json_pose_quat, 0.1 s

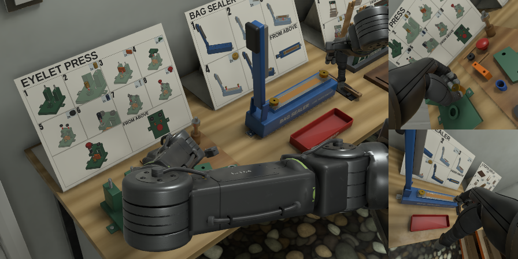R 465 89 279, 0 0 -100, 100 0 0, 81, tips 13 -10 103, 18 89 104, 3 89 105, -11 90 102, -24 88 86. L 310 492 103, 0 0 -100, -87 -49 0, 12, tips 13 -26 104, 19 -50 105, 4 -50 105, -9 -35 47, -18 -35 43. Base. Camera -425 475 939, 73 -5 -68, -5 -100 1
{"right": {"position": [0.465, 0.089, 0.279], "rotation": [0.001, -0.708, -0.707, 0.001], "gripper": 0.081, "thumb": [0.013, -0.010, 0.103], "index": [0.018, 0.089, 0.104], "middle": [0.003, 0.089, 0.105], "ring": [-0.011, 0.090, 0.102], "little": [-0.024, 0.088, 0.086]}, "left": {"position": [0.310, 0.492, 0.103], "rotation": [0.001, 0.862, -0.506, 0.002], "gripper": 0.012, "thumb": [0.013, -0.026, 0.104], "index": [0.019, -0.050, 0.105], "middle": [0.004, -0.050, 0.105], "ring": [-0.009, -0.035, 0.047], "little": [-0.018, -0.035, 0.043]}, "base": [0.000, 0.000, 0.000]}

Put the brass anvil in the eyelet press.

{"right": {"position": [0.466, 0.089, 0.279]}, "left": {"position": [0.288, 0.524, 0.101], "rotation": [0.002, 0.907, -0.421, 0.002], "gripper": 0.000, "thumb": [0.015, -0.042, 0.098], "index": [0.018, -0.041, 0.102], "middle": [0.005, -0.042, 0.101], "little": [-0.018, -0.035, 0.042]}}
